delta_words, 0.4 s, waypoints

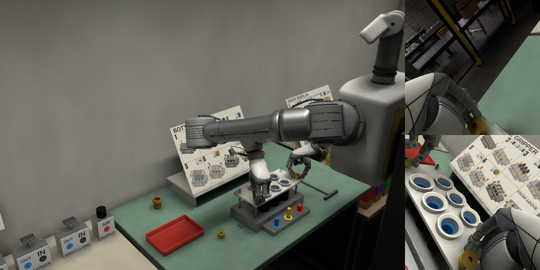R 406 869 1454, 0 100 -1, -92 0 39, 21, tips 15 31 134, 26 70 136, 6 67 135, -11 46 60. L 208 867 1283, 0 100 0, -31 0 95, 22, tips 15 -30 134, 26 -69 136, 7 -69 135, -11 -46 60. Base. Camera 1016, 0 42 91, 100 1 0

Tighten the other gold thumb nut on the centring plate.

R left 1 near 3 ccw 5 open 3t500498500i500502500m500502500r500500500 L left 1 up 1 near 1 ccw 6 open 3t500501500i500499500m500498500r500501501 B500500500
